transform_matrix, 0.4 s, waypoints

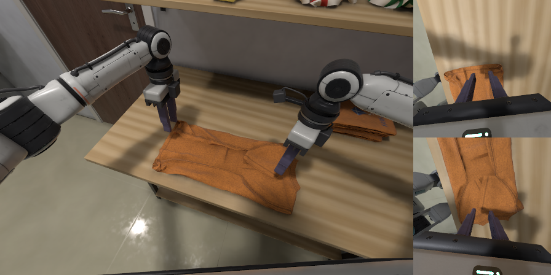R 385 -234 854, -9 7 -99, 73 -67 -12, 38. L 562 98 854, -5 1 -100, 94 -34 -5, 38. Base. Head -3 52. Camera 145 -4 1295, 62 -3 -78, -5 -100 0
right matrix: 0.674 0.733 -0.089 0.385 0.739 -0.670 0.074 -0.234 -0.006 -0.116 -0.993 0.854; gripper: 0.038
left matrix: 0.336 0.940 -0.054 0.562 0.942 -0.335 0.011 0.098 -0.008 -0.054 -0.998 0.854; gripper: 0.038
base: 0.000 0.000 0.000
head: -0.052 0.901

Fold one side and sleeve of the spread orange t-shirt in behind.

right matrix: 0.676 0.732 -0.087 0.394 0.737 -0.671 0.082 -0.219 0.002 -0.119 -0.993 0.822
left matrix: 0.342 0.938 -0.050 0.573 0.940 -0.342 0.012 0.078 -0.006 -0.051 -0.999 0.820
